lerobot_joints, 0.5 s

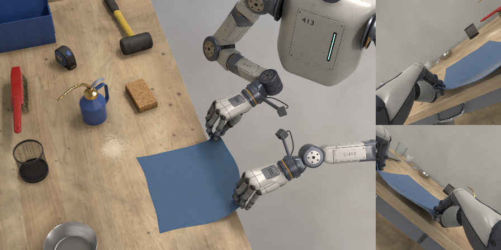R joints 0 29 -54 133 -54 -101 76, 365 -167 49, 47 -27 -84, 71 -46 54, 0, tips 17 40 125, 25 48 125, 4 51 126, -13 47 121, -28 49 110. L joints 45 35 -70 98 8 -25 49, 523 -16 46, 42 -34 -84, -66 52 -54, 0, tips 16 -39 125, 25 -50 126, 5 -49 127, -13 -47 122, -28 -49 110. Torso joints 636. Camera 1385 273 1436, -56 -29 -77, -47 88 1
{"right_j1.pos": 0.2, "right_j2.pos": 29.1, "right_j3.pos": -53.9, "right_j4.pos": 133.3, "right_j5.pos": -54.1, "right_j6.pos": -100.5, "right_j7.pos": 75.5, "right_grip.pos": 0, "right_thumb_x.pos": 16.8, "right_thumb_y.pos": 39.7, "right_thumb_z.pos": 125.0, "right_index_x.pos": 25.1, "right_index_y.pos": 48.1, "right_index_z.pos": 125.0, "right_middle_x.pos": 3.9, "right_middle_y.pos": 50.6, "right_middle_z.pos": 126.3, "right_ring_x.pos": -12.6, "right_ring_y.pos": 47.0, "right_ring_z.pos": 121.4, "right_little_x.pos": -28.1, "right_little_y.pos": 48.6, "right_little_z.pos": 109.5, "left_j1.pos": 44.9, "left_j2.pos": 35.4, "left_j3.pos": -69.5, "left_j4.pos": 98.5, "left_j5.pos": 8.4, "left_j6.pos": -24.9, "left_j7.pos": 49.3, "left_grip.pos": 0, "left_thumb_x.pos": 15.9, "left_thumb_y.pos": -39.4, "left_thumb_z.pos": 125.1, "left_index_x.pos": 24.9, "left_index_y.pos": -50.1, "left_index_z.pos": 125.7, "left_middle_x.pos": 5.1, "left_middle_y.pos": -49.2, "left_middle_z.pos": 126.7, "left_ring_x.pos": -12.5, "left_ring_y.pos": -47.0, "left_ring_z.pos": 122.0, "left_little_x.pos": -27.6, "left_little_y.pos": -48.6, "left_little_z.pos": 109.5, "t1.pos": 636.2}

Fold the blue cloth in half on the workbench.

{"right_j1.pos": 5.9, "right_j2.pos": 11.0, "right_j3.pos": -35.9, "right_j4.pos": 142.5, "right_j5.pos": -42.6, "right_j6.pos": -114.5, "right_j7.pos": 46.9, "right_grip.pos": 0, "right_thumb_x.pos": 17.5, "right_thumb_y.pos": 65.8, "right_thumb_z.pos": 112.8, "right_index_x.pos": 18.8, "right_index_y.pos": 34.2, "right_index_z.pos": 118.7, "right_middle_x.pos": 4.6, "right_middle_y.pos": 42.4, "right_middle_z.pos": 122.3, "right_ring_x.pos": -12.5, "right_ring_y.pos": 47.2, "right_ring_z.pos": 121.1, "right_little_x.pos": -28.0, "right_little_y.pos": 48.5, "right_little_z.pos": 109.5, "left_j1.pos": 72.6, "left_j2.pos": 35.0, "left_j3.pos": -83.9, "left_j4.pos": 100.5, "left_j5.pos": 44.8, "left_j6.pos": -43.0, "left_j7.pos": 39.7, "left_grip.pos": 0, "left_thumb_x.pos": 17.6, "left_thumb_y.pos": -66.7, "left_thumb_z.pos": 112.8, "left_index_x.pos": 19.8, "left_index_y.pos": -35.8, "left_index_z.pos": 119.0, "left_middle_x.pos": 4.8, "left_middle_y.pos": -39.9, "left_middle_z.pos": 120.9, "left_ring_x.pos": -12.5, "left_ring_y.pos": -46.9, "left_ring_z.pos": 122.0, "left_little_x.pos": -27.5, "left_little_y.pos": -48.5, "left_little_z.pos": 109.5, "t1.pos": 636.1}
